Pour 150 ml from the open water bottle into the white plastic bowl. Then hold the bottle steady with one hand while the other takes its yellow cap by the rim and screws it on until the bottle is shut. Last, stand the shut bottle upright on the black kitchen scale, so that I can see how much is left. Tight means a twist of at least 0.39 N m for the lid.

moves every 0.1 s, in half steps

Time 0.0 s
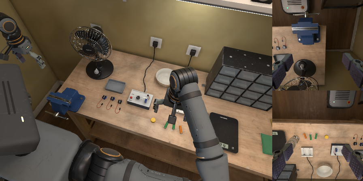C556 R538656323500600500406500533106e552630249 L377656394500600500406500534106e334580327

R499500496 L499498498
R501510502501502496500
R507526512504506488500
R517550524506514476500e504522511
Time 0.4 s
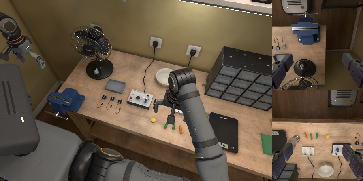C556 R539658324503600500406503535106e552630249 L377656394500600500406500534106e335580327

R527572533509520467500e503514508
R535592538513524459500e504520511
R543604542518526451500e504564518
R547608540524530449500e503592520 L497500497
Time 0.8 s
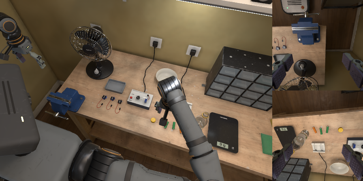C556 R545673330526597505414521548106e552634251 L377656394500600500406500534106e335580327

R549608540530530449500e495616515
R548600533535532451500e486604503
R546594528540530453500e477612489
R544582522544528456500e468606478
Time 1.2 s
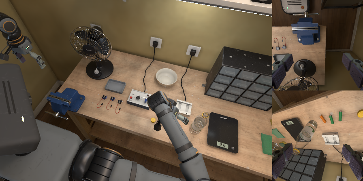C556 R553690336552584515431531566106e551652253 L377656394500600500406500534106e334580327

R542574516548526457500
R541564508551526460500
R539556501553526459500
R537548491554524461500
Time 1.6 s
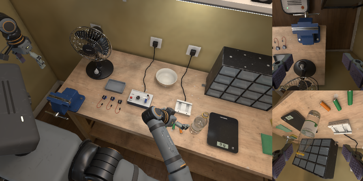C556 R559700338571565526448523582106e544667247 L377656394500600500406500534106e334580328

R536540483554522461500
R533534473551520460500
R529530468549518461500
R525528470542514463500
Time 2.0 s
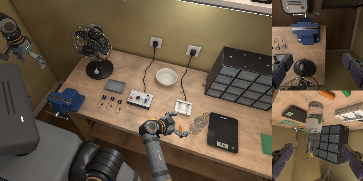C556 R565706335585541532461508592106e530682237 L377656394500600500406500534106e334580328

R525526476534510471500
R520522484524506478500
hold
R505506496
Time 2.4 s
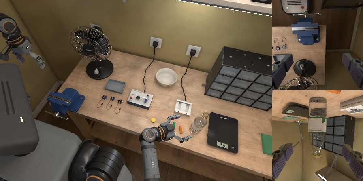C556 R568710333590527534465500594106e518689233 L377656394500600500406500534106e334580328

hold
hold
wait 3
R499498496
hold
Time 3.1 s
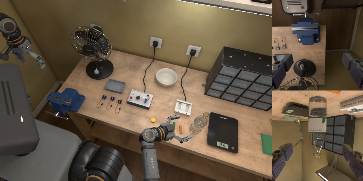C556 R568710333590526534465500594106e517690233 L377656394500600500406500534106e334580328

R499496496
hold
hold
hold
R514504503
